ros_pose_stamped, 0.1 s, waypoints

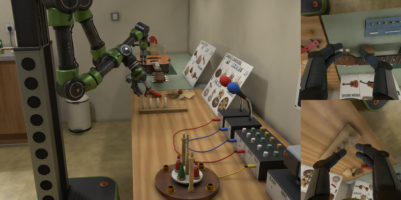R 407 0 105, 17 19 -97, -75 66 0, 21, tips 0 -19 145, 12 19 146, -12 19 146. L 442 540 173, 0 0 -100, 17 99 0, 40, tips 0 29 146, 12 -28 147, -12 -28 147. Base. Camera 353 -1539 576, 6 95 -31, 100 -7 -2
right_pose: {position: {x: 0.4067, y: 0.0002, z: 0.1051}, orientation: {x: -0.410, y: 0.903, z: 0.054, w: 0.117}}
right_gripper: {position: 0.0214}
right_thumb: {thumb_x: 0.0000, thumb_y: -0.0195, thumb_z: 0.1450}
right_index: {index_x: 0.0115, index_y: 0.0191, index_z: 0.1463}
right_middle: {middle_x: -0.0115, middle_y: 0.0189, middle_z: 0.1462}
left_pose: {position: {x: 0.4425, y: 0.5397, z: 0.1727}, orientation: {x: -0.087, y: -0.996, z: 0.001, w: 0.001}}
left_gripper: {position: 0.0398}
left_thumb: {thumb_x: 0.0000, thumb_y: 0.0290, thumb_z: 0.1457}
left_index: {index_x: 0.0115, index_y: -0.0280, index_z: 0.1465}
left_middle: {middle_x: -0.0115, middle_y: -0.0280, middle_z: 0.1465}
base: {forward: 0.0000, left: 0.0000, turn_left: 0.000}

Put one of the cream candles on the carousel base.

right_pose: {position: {x: 0.4081, y: -0.0020, z: 0.0846}, orientation: {x: -0.410, y: 0.903, z: 0.054, w: 0.117}}
right_gripper: {position: 0.0188}
right_thumb: {thumb_x: 0.0000, thumb_y: -0.0165, thumb_z: 0.1440}
right_index: {index_x: 0.0115, index_y: 0.0171, index_z: 0.1453}
right_middle: {middle_x: -0.0115, middle_y: 0.0169, middle_z: 0.1452}
left_pose: {position: {x: 0.4425, y: 0.5397, z: 0.1727}, orientation: {x: -0.085, y: -0.996, z: 0.003, w: -0.001}}
left_gripper: {position: 0.0403}
left_thumb: {thumb_x: 0.0000, thumb_y: 0.0295, thumb_z: 0.1457}
left_index: {index_x: 0.0115, index_y: -0.0282, index_z: 0.1471}
left_middle: {middle_x: -0.0115, middle_y: -0.0282, middle_z: 0.1471}
base: {forward: 0.0002, left: 0.0000, turn_left: 0.000}
